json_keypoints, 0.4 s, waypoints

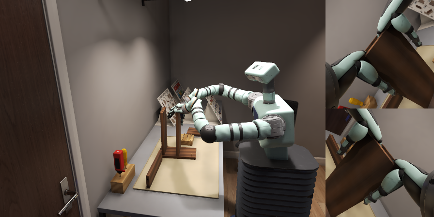R 597 -119 273, 29 14 -95, 85 41 32, 81, tips 12 -11 103, 18 89 104, 3 89 106. L 593 -34 272, 29 -12 -95, -88 35 -31, 81, tips 12 10 103, 18 -89 104, 3 -90 106. Base. Camera 348 1390 821, 21 -93 -31, -98 -21 -4
{"right": {"points": [563.1, -136.7, 386.2, 554.6, -140.2, 256.4, 640.3, -98.6, 288.7], "thumb": [12.5, -10.8, 103.0], "index": [18.0, 89.2, 104.2], "middle": [3.4, 89.5, 105.6]}, "left": {"points": [558.5, -19.6, 386.3, 548.7, -16.1, 256.6, 637.7, -51.1, 287.9], "thumb": [12.4, 10.2, 103.3], "index": [17.8, -88.9, 104.3], "middle": [3.5, -89.5, 105.6]}, "base": [0.0, 0.0, 0.000]}

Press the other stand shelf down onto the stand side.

{"right": {"points": [568.2, -136.0, 367.7, 559.0, -140.5, 238.0, 644.9, -98.6, 269.5], "thumb": [12.6, -11.0, 103.8], "index": [17.0, 89.2, 104.2], "middle": [3.4, 89.7, 105.6]}, "left": {"points": [563.3, -19.4, 366.4, 553.4, -15.6, 236.7, 642.3, -50.7, 268.0], "thumb": [12.5, 10.4, 103.5], "index": [17.7, -89.0, 104.3], "middle": [3.5, -89.7, 105.6]}, "base": [-0.2, 0.0, 0.000]}
